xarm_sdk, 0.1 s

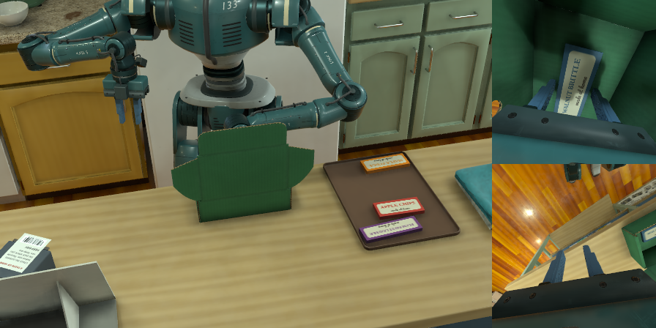R 328 -190 1042, 10 0 -100, 0 100 0, 35. L 408 126 875, 0 0 -100, 94 34 0, 68. Base. Camera 1703 409 1938, -79 -16 -59, -17 98 -4
right.set_servo_cartesian([328.3, -189.6, 1041.8, -179.8, 5.6, -179.8])
right.set_gripper_position(270)
left.set_servo_cartesian([408.4, 125.7, 875.1, 179.9, 0.1, 109.7])
left.set_gripper_position(526)
base.move(0.0, 0.0, 0.0)

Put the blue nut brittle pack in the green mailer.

right.set_servo_cartesian([328.5, -189.4, 1042.0, -179.9, 5.6, -179.8])
left.set_servo_cartesian([407.0, 125.7, 872.6, 180.1, 0.1, 109.7])
left.set_gripper_position(543)
base.move(0.0, -0.1, 0.0)
